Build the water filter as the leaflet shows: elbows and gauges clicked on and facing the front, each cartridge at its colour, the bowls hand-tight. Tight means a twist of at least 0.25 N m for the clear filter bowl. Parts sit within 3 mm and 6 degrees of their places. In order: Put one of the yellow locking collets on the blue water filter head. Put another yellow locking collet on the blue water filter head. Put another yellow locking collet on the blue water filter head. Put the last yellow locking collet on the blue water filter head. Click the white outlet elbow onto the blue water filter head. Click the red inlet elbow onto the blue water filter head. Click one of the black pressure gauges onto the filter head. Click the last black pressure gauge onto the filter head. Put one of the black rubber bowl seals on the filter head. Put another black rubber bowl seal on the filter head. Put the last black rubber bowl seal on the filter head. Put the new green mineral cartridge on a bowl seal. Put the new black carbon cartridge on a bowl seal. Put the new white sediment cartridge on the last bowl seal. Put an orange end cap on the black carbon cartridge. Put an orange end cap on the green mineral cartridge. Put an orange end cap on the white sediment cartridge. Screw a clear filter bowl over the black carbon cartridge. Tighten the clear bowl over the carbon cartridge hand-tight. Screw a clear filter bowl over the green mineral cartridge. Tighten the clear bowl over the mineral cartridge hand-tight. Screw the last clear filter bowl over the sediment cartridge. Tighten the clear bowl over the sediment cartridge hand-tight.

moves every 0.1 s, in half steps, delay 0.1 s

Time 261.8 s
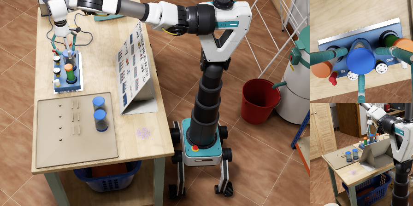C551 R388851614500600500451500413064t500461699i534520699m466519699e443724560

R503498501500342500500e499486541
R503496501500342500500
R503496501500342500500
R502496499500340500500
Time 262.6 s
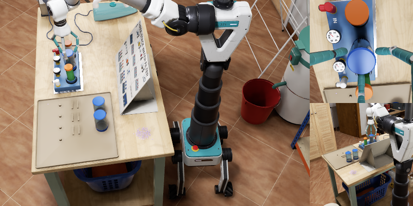C551 R388851614501600500595499468064t500461699i534520699m466519699e445715576

R502496499498390501500e501500545
R504496500500438500500
hold
hold
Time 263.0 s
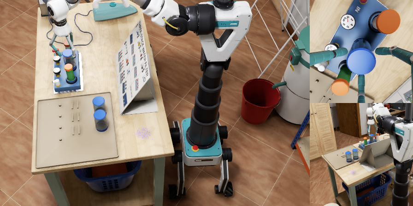C551 R388851614500600500597500525064t500461699i534520699m466519699e447712585

R502498499500498500500
hold
R502498499
Rt500504500i496497500m504498500
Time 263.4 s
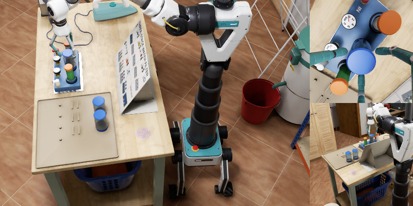C551 R388851614500600500596500527064t500461699i534520699m466519699e447712585

hold
Rt500504500m504497500
Rt500504500i496498500m504497500
Rt500499500i496498500m504497500
Rt500502500i496498499m504498499
Rt500509498i488493497m512493497
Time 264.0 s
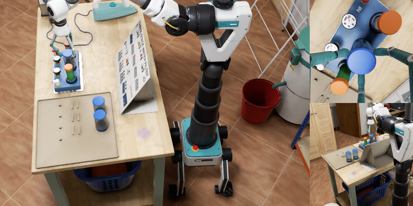C551 R388851614500600500596500527056t500465699i530517700m471517700e447712585

Rt500516496i480489494m520489494
R502498499500526500500t500517496i479488494m522488494
R502496499500574500500i479488494
R504496500500618500500t500515497m521487494
R504498500500644500500i478488494m520486494
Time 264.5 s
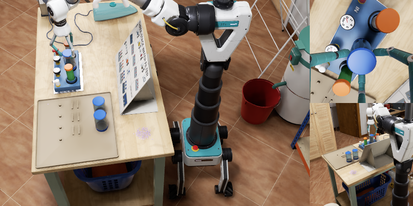C551 R388851614500600500599500514053t500467698i529516699m472517699e447713583

R504498498501654502500
R504498498501658502500
R504498498500658500500
R504498498500660500500
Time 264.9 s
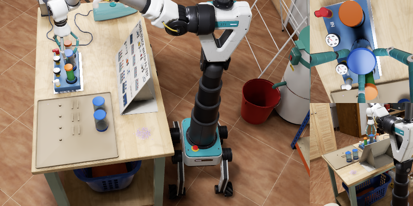C551 R388851614500600500578500438053t500467699i529516699m472517699e445716573

R503498501500660500500
R503498501500660500500
R503498501500658500500
R502498499500658500500
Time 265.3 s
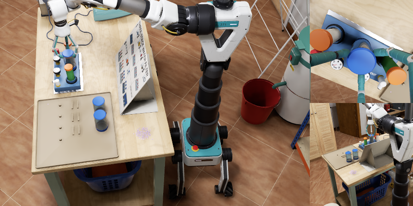C551 R388852614500600500502500400052t500467699i528516699m472516699e443721565

R504496498500658500500
R504498498500660500500e489544465
R504498498500660500500
R502498499500660500500i479489494m521488494
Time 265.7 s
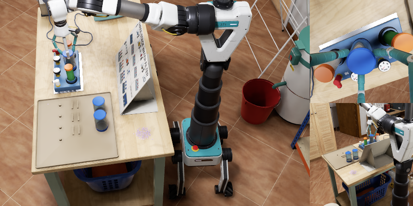C551 R388852614500600500424500435052t500467699i528516699m472516699e442726558

R503498501500660500500
R503498501500660500500
R503498501500660500500
R502498499500658500500
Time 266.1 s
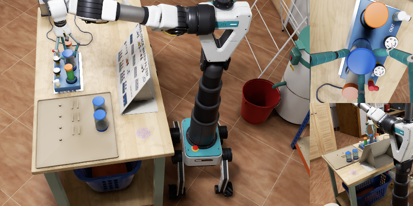C551 R388852614500600500401500517052t500467699i528516699m472516699e441731554

R502496499501632502500
R502496499501586502500
hold
hold
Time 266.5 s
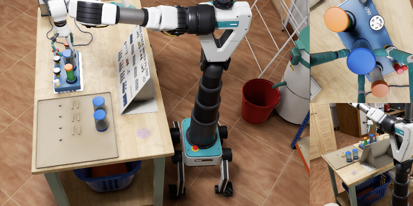C551 R388852614500600500440500580052t500467699i528516699m472516699e441733552

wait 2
R502498499t500512498i484492496m516491496
Rt500504499i495497499m505497499
Rt500499500i501500500m499500500
R503496501500492500500t500499500i501500500m499500500
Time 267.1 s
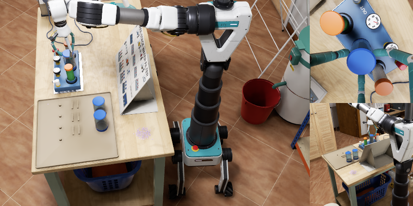C551 R388852614500600500445500583054t500466699i528517699m471517700e441734551

R503496501500452500500t500498500i502501500m499501500
R503496501500406500500t500498500i502501500m499501500e495502512
R504498500500368500500t500496500i503502500m498502500
R504498500499350498500t500498500
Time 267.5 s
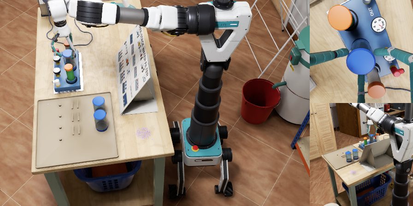C551 R388852614500600501423500564059t500464699i531518699m469518700e441733552

R504498500500344500500i502501500m498501500
R503498501500342500500t500499500i502500500
R503498501500342500500t500499501
R503498501500342500500
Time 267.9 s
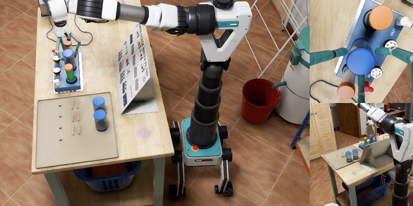C551 R388852614500600500401500484064t500461699i533519699m467519700e442729555

R503496501500342500500
R503496501500342500500
R503496501500340500500e499488532
R503498501500340500500
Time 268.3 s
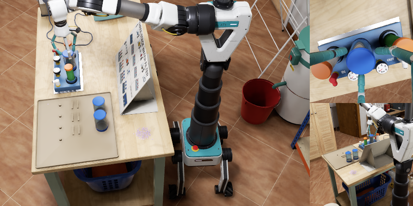C551 R388852614500600500449500414064t500461700i534519699m467519700e442725560

R503498501500342500500
R503498501500342500500
R503496501501342502500
R503496501501342502500
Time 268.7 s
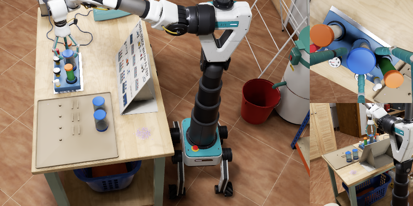C551 R388852614500600500534500406064t500461700i534519699m467519700e443721566

R503496501501342502500
R504498500500342500500
R503498501500342500500
R503498501500350500500e502494560
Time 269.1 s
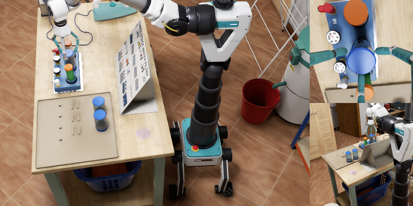C551 R388852614500600500594500466064t500461700i534519699m467519700e445715575

R502496499500390500500
R502496499
R504498498500474500500
hold
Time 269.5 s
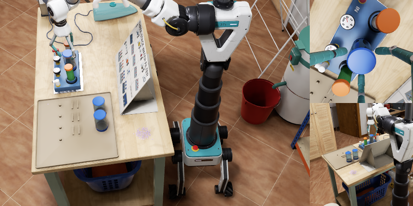C551 R388852614500600500597500523064t500461700i534519699m467519700e447713583

hold
hold
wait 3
R501498502
hold
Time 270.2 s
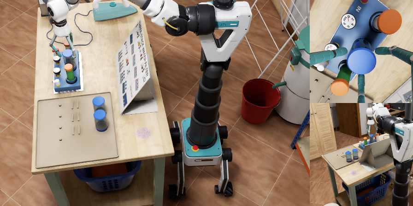C551 R388852614500600500597500525064t500461700i534519699m467519700e447713584

hold
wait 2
Rt500505500i496498500m504498500
hold
Rt500505500i496498500m504498500
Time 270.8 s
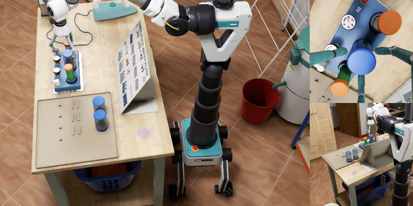C551 R388852614500600500597500525063t500462700i533519699m467519700e447713584

Rt500505500i496498500m501500500
Rt500506500i496498500
Rt500505499i494497499m507496499
Rt500512496i484491496m518489495
Rt500520494i475485492m527484492
R504496500500526500500t500521494i474484491m527484491
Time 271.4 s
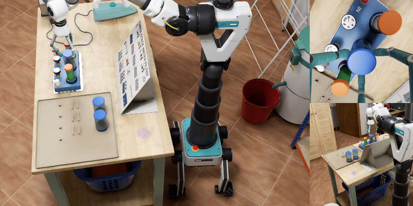C551 R388852614500600500597500525053t500468699i529517699m471517699e447713584

R504496500500572500500i474485492
R504496500500616500500
R504496500500644500500
R504496500500654500500
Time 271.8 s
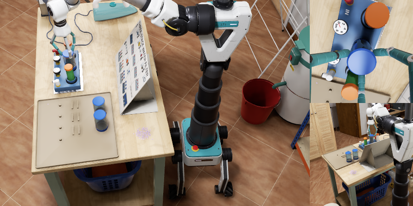C551 R388852614500600500599500485052t500468699i529516699m472517699e446714580

R504496500500656500500
R504496498500656500500
R504496498500656500500
R504496498500658500500
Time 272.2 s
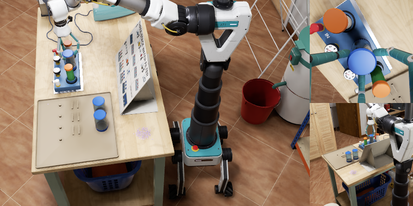C551 R388852615500600500554500416052t500468699i529516699m472517699e444718571

R502496499500658500500e485548449
R502496499500658500500
R502496499500658500500
R502496499500658500500
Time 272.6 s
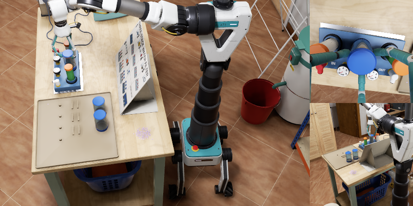C551 R388852614500600500470500405052t500468699i529516699m472517699e443723562

R502496499500658500500
R502496499500656500500
R502496499500656500500
R500496500500648500500
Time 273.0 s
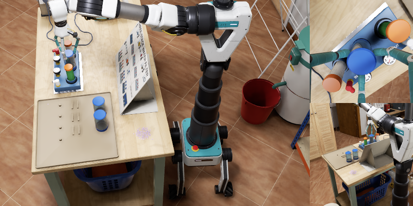C551 R388852614500600500408500461052t500468699i529516699m472517699e442728557

R500496500500632500500i473486492m524484492
R500496500500610500500
R502496499500588500500
R502496499500564500500i470491492m521480493
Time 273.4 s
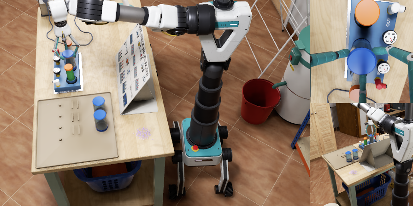C551 R388852614500600500405500531052t500468699i531512699m475519699e441731554

R502496499500540500500i468495492m518477493
Ri466498492m516473493
Ri465500491m515472492
R500496500i465501491m514470492
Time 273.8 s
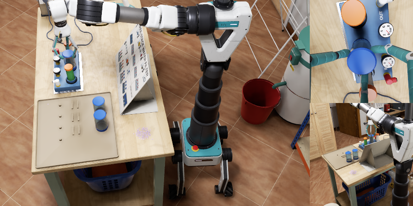C551 R388852614500600500413500550052t500468699i532509699m477522699e441732553

hold
Rt500515497i476495494m515481495
Rt500505499i491501499m504492499
R502498499t500499500i500501500m500501500
R502498499t500499500i501502500m499501500
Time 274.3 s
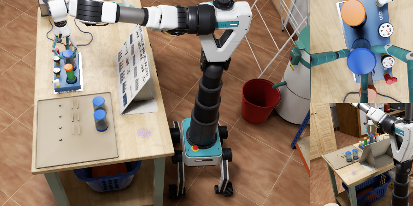C551 R388852614500600500413500550053t500467699i532509699m476522699e441732553

R503496501t500499500i501502500m498501500
Rt500499500i502502500m498500500
R503492501t500495500i504504500m493501500
R503486501t500492500i504507500m491500500
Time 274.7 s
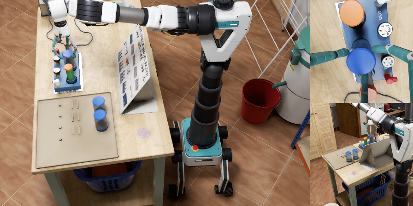C551 R388852614500600500414500551057t500465699i534511699m474524699e441732553

R502476499i503508500m492499500
R504458498500498500500t500497501i501506501m495498501
R501440493500492500500e509490484
R496418480500472500500m499499500e516480475
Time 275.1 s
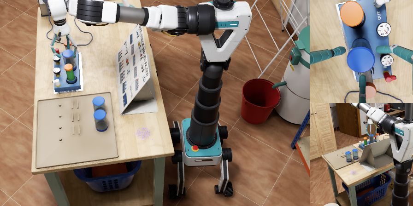C551 R388849614500600500414500551072t500457699i537519699m465523699e442731552

R489406463500450500500i499501500
R482412444500426500500
R479432430500408500500m499499500
R477456422500398500500
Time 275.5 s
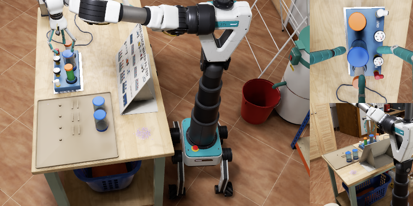C551 R386836609500600500405500531072t500457700i537521700m464522699e446726548

R477474417500396500500
R479488416500394500500
R480496415500394500500
R485500415500394500500e508486503
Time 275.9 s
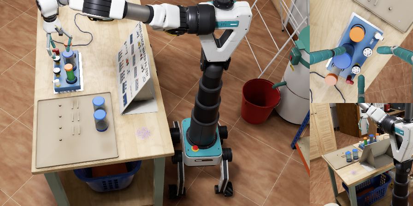C551 R382831596500600500403500475072t500457700i537521700m463521699e451719545

R489504415500394500500e508488503
R493504413500394500500e507488505
R497506413498394501500e505486509
R502506413498394501500e504486512
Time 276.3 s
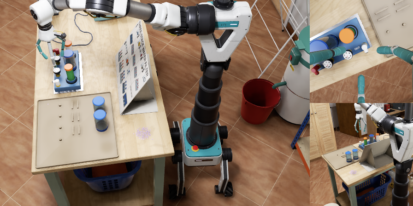C551 R380832583500600501434501425072t500457700i537521700m463521699e454714545

R505506416498394501500
R512506415500394500500
R514504420500400500500
R513502443500428500500
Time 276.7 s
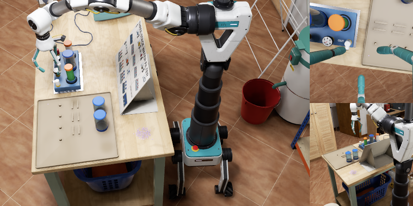C551 R380833569500600500487500401072t500457700i537521700m463521699e456710547

R509500470
R506498490500484500500
R504498498
hold
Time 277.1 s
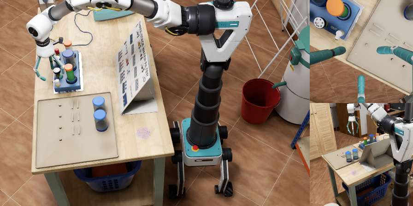C551 R381834561500600500518500402072t500457700i537521700m463521699e458708548

hold
R513500477500468500500
R522502452500434500500
R535504434500408500500
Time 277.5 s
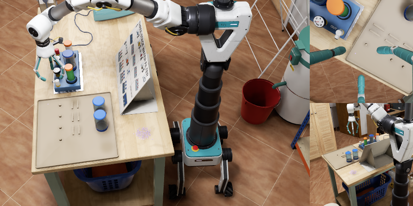C551 R381834561500600501522501402072t500457700i537521700m463521699e458707548

R544504429500398500500e503486519
R550506431499396498500e502488521
R554506431499394498500e500488522
R559508435497394499500e501488527
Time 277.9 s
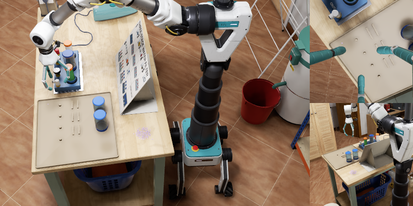C551 R387835550500600501568501427072t500457700i537521700m463521699e460703551

R563506440498394501500e502488529
R569508446498394501500
R570508449500394500500
R575508454500394500500
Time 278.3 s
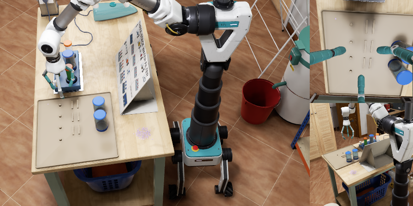C551 R396837539500600500597500477072t500457700i537521700m463521699e462700556

R577510457500394500500
R580510463499394498500
R582512466499394498500
R583512468499394498500
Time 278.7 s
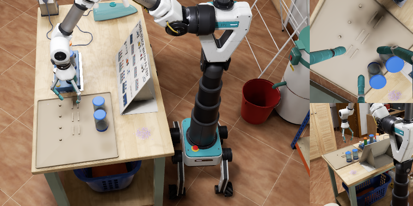C551 R408839532500600500593500536072t500457700i537521700m463521699e463697561

R584514471500396500500e488504520
R585516473500396500500e488506515
R584518476500394500500e485510515
R586524479499394498500e480516513
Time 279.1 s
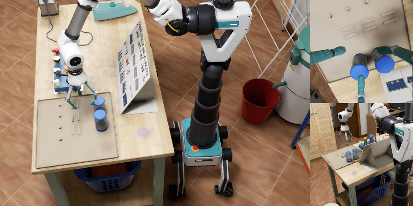C551 R421842526500600500558500581072t500457700i537521700m463521699e463696565

R584528483499398498500e478522509
R569532486499416498500e474526502
R554534492500436500500
R534530496500462500500
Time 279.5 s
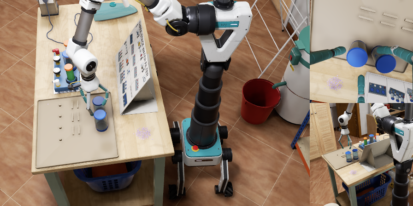C551 R434846523500600500505500600072t500457700i537521700m463521699e461698566

R518524500
hold
hold
hold
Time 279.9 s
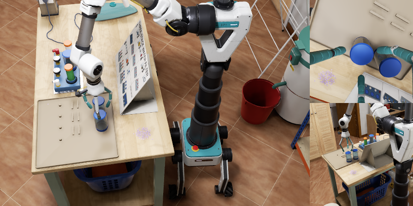C551 R438851522500600500489500599072t500457700i537521700m463521699e459700565

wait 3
R502498504
R503498505
hold
hold
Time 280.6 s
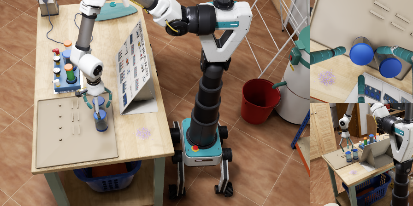C551 R438851522500600500489500599072t500457700i537521700m463521699e459700565

hold
R501508502
R502520504
R500534504
R499540503
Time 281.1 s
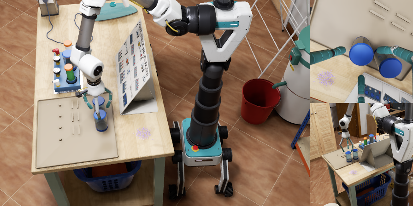C551 R438853523500600500489500599072t500457700i537521700m463521699e458701564

R501538502
R502530504
R504520503
R504512503
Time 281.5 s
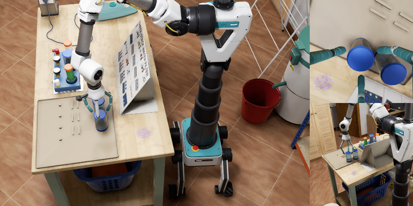C551 R438859523500600500489500599072t500457700i537521700m463521699e455705561

hold
hold
hold
hold
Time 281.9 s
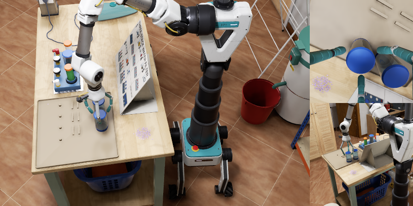C551 R438861523500600500489500599072t500457700i537521700m463521699e454707561

Rt500505500i496497500m504498500
hold
Rt500506500i496497500m504498500
Rt500506500i495498500m504498500
Rt500506500i495498500m504498500
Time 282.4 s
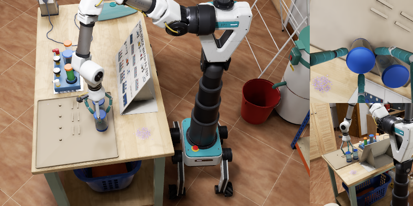C551 R438861523500600500489500599062t500463700i533518700m467519699e454707561

Rt500501500i495498500m504498500
Ri500499500m504498500
Rt500506499i495496499m505497499
Rt500513497i486492496m513492497
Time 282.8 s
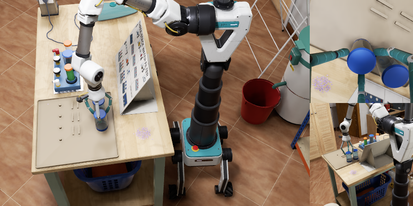C551 R438861523500600500489500599056t500465700i530517700m470517700e454707561

Rt500519495i478488493m521488494
R501494502t500518495i478487493m522487493
R501490502
R501480502t500516496m522486493
